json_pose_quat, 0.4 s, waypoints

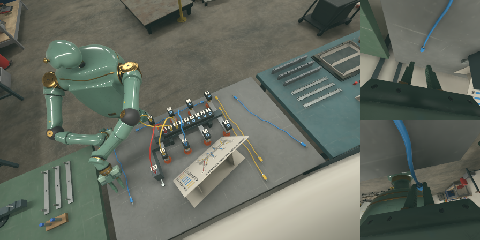R 253 -43 36, -65 -28 -71, 39 -92 0, 15. L 653 138 108, 61 33 -72, -47 88 0, 30. Base. Camera 801 600 1087, -49 -10 -87, 2 99 -13
{"right": {"position": [0.253, -0.043, 0.036], "rotation": [0.076, 0.905, 0.186, -0.375], "gripper": 0.015}, "left": {"position": [0.653, 0.138, 0.108], "rotation": [0.361, -0.226, 0.900, 0.090], "gripper": 0.030}, "base": [0.000, 0.000, 0.000]}

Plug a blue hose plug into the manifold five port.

{"right": {"gripper": 0.000}, "left": {"position": [0.658, 0.149, 0.072], "rotation": [0.373, -0.199, 0.903, 0.080]}}
